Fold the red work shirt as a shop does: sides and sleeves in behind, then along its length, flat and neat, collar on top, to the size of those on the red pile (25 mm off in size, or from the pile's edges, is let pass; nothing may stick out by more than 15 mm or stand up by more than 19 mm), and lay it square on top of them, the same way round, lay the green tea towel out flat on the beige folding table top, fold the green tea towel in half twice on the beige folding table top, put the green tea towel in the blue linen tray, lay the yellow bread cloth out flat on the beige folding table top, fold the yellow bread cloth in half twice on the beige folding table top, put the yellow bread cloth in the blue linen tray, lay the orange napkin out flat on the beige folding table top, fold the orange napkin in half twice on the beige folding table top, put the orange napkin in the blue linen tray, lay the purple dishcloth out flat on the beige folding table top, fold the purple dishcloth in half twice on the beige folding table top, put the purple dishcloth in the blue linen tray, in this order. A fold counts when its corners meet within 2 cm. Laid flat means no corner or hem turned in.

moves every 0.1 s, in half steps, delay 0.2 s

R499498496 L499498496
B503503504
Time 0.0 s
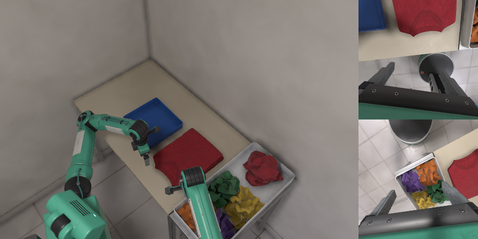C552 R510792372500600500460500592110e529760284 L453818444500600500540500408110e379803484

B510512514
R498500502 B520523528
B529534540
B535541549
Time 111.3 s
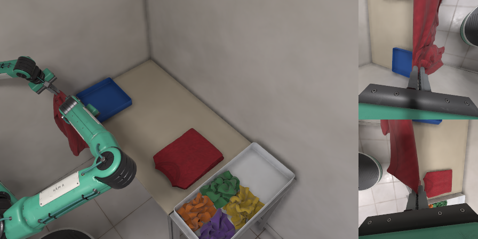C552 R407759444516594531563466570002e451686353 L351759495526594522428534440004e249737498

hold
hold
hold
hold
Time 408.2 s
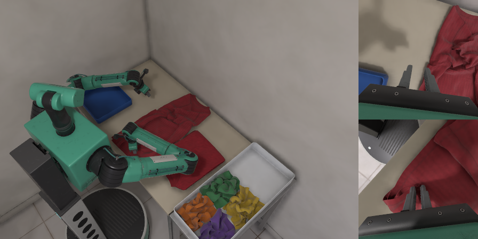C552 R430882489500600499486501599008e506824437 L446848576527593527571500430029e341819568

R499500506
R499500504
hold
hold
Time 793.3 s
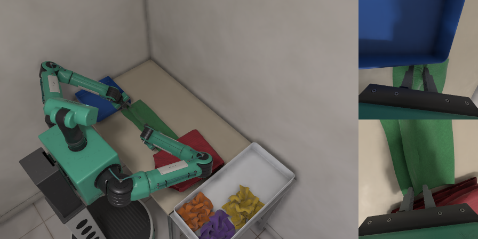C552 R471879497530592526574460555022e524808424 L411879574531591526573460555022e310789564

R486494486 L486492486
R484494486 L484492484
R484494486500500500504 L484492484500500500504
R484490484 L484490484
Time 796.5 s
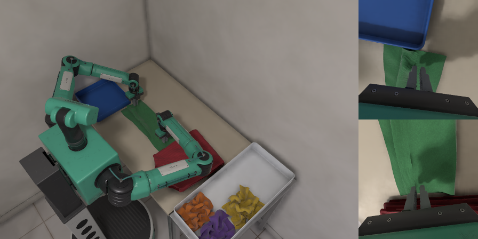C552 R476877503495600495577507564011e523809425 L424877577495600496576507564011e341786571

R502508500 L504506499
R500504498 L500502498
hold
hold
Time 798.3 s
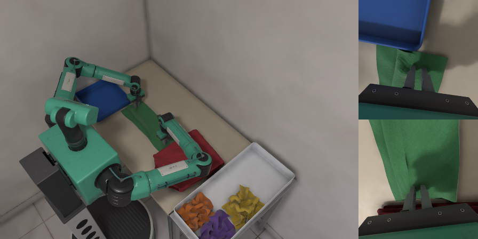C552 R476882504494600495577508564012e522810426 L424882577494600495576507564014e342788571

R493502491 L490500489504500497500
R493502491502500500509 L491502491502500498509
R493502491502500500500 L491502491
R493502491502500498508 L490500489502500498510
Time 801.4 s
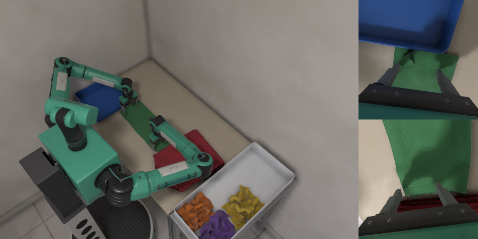C552 R467876497499600499577502564075e524808424 L415876570498600499581502559077e330786570

R493480505 L503494492498532502500
R493480505502500498495 L503492490500534502480
R493480505 L503494490501534504500
R493480507500500500495 L503496492499532504483
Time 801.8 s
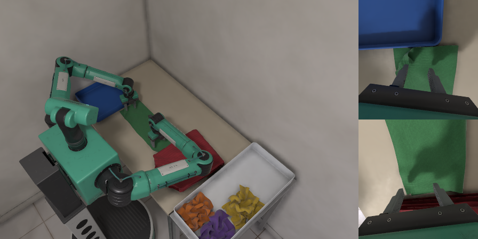C552 R466872498499600499576501564070e523807426 L416876568496600498591505542047e332786570

R495480509 L503496492499530504500
R499480510502500500496 L503500494498524502500
R506482511 L501506494
R510484515500500500497 L499512496
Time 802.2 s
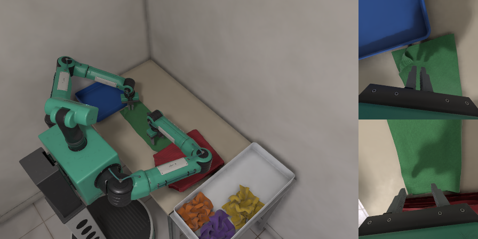C552 R464868501499600500577501564055e523804429 L417875567493600499598508517009e334785570

R510484517 L500514498
R510484515 L500514498502500500503
R510484513 L500512498502500500503
R507488509502500500497 L499508496500500500495e508500503
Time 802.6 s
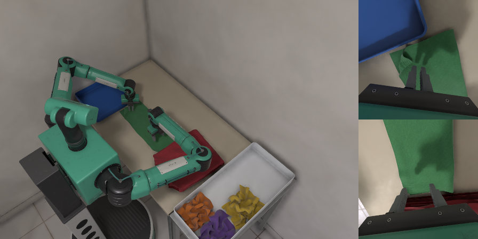C552 R466865504499600500577501564053e522802430 L417878567492600499599508514010e335787570

R505492507502500500507 L500504498
R502496502500500500500 L500500498
hold
hold
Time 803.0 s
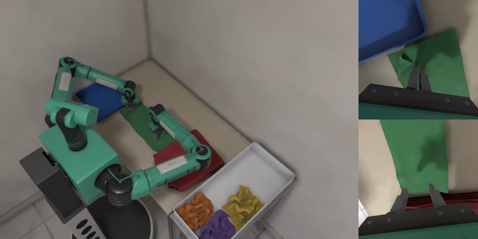C552 R468863507500600500576500564050e522802431 L417880567492600499599508514005e336787570

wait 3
L502500498
L506500497
L508500497
hold
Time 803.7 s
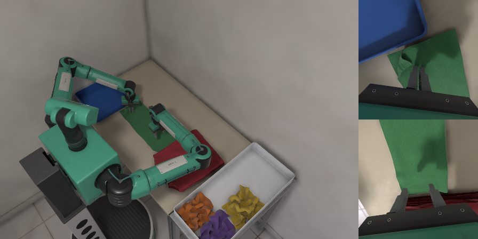C552 R468863507500600500576500564050e522802431 L417880567492600499599508514005e336787571

L500500498
R500498498
L498500498
L500500498
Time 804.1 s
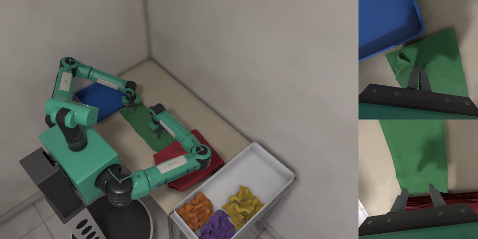C552 R468863507499600500576500564050e522802431 L418881567492600499599508514005e337787571

L497502496500500500509
L494500497502500498500
L489500495501500496518
L489500495
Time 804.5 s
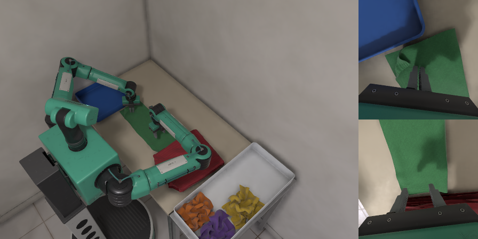C552 R468863507499600500576500564050e522802431 L417881567492600499599508514005e337787571

L490500497501500496510
L490500497
L487500496500500498509
L489500495500500498500
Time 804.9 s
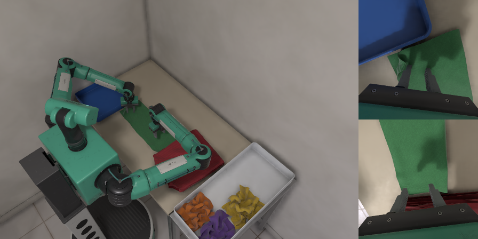C552 R468863507499600500576500564050e522802431 L415882567496600500599504514033e332788570

L489500495500500498509
L489500495
L489500495502500498509
L489500495
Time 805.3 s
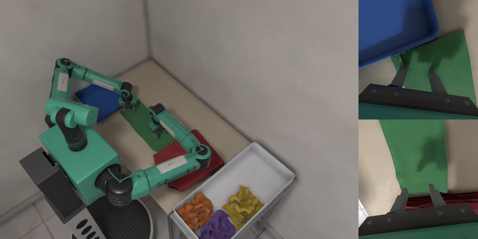C552 R468863507499600500576500564050e522802431 L413882566497600500599503514051e330788570

L489500495500500500509
L488502498
L488502498500500500509
L487500496
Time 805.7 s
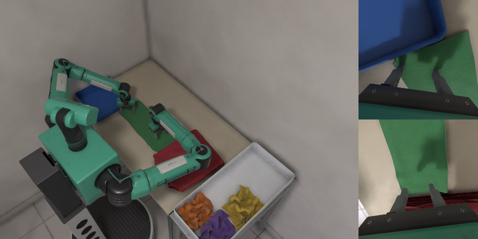C552 R468863507499600500576500564050e522802431 L411882566498600500599502514069e327788569

L491500495
L494500497
hold
hold
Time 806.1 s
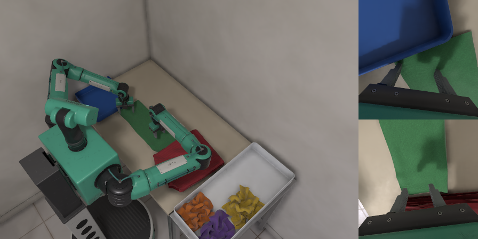C552 R468863507499600500576500564050e522802431 L409883565498600500599502514078e325788568

hold
L497498496
L497494496
L497490496
L499484496
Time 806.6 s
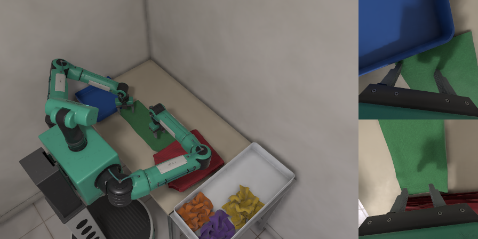C552 R468863507499600500576500564050e522802431 L408882565498600500599502514078e325788568

L499478496
L499472494500500500495
L503468492
L507464489500500500492
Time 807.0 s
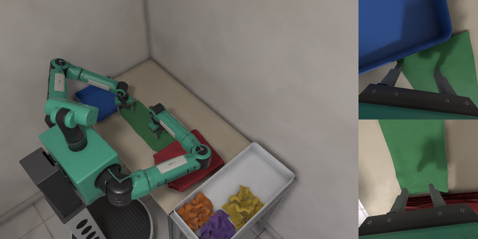C552 R468863507499600500576500564050e522802431 L408879565498600500599502514078e324787568

L511458488
L513456488500500500496
L512460486
L511466488
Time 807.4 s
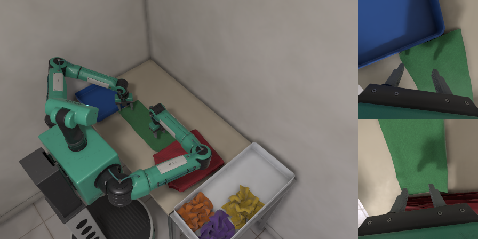C552 R468863507499600500576500564050e522802431 L409872563498600500599502514062e323785568

L507476491
L503484494
L501492496
L502496498500500500503
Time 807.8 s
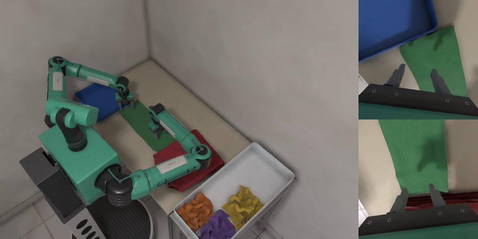C552 R468863507499600500576500564050e522802431 L411866562498600500599502514062e323783568

hold
L500498498500500500495
hold
hold
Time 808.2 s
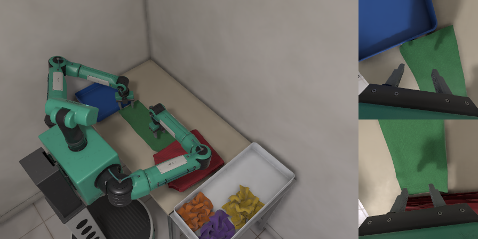C552 R468863507499600500576500564050e522802431 L412865562498600500599502514060e324783568

R501500496500500500505 L500500500502496500500
R503504495500500500509 L500502502502492500507
R505508495 L501504506500486500500
R507512495500500500510 L503508510500480500507e510498503
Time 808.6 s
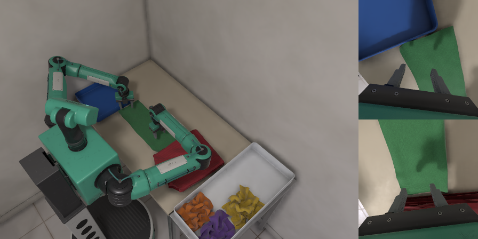C552 R468863507499600500576500564059e522802431 L411866562498600500599502517067e324783568

R509514493 L504510514500474500500
R511518492500500500509 L502512516500470498508
R511518492 L500514516502468498500
R509518493502500500510 L500514516502468500507
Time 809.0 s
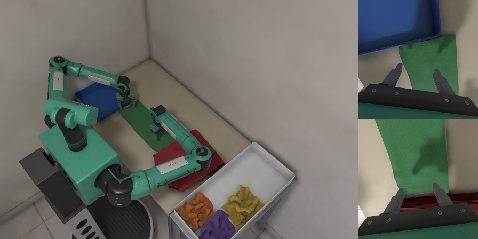C552 R470866506499600500576501564077e522803430 L412868565498600499595502531082e325783568

R509518493 L502512518500468500500
R511520490500500500508 L505512520500468498506
R511522492 L504516518502470498500
R509522493 L504518514502474500500
